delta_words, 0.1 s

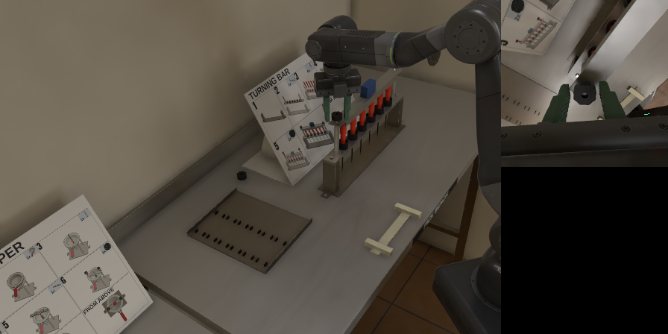R 163 728 1182, 0 100 0, 100 0 5, 39. Base. Camera 962, -5 59 80, 100 9 0

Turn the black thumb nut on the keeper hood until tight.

R right 0 ccw 16 B500500500
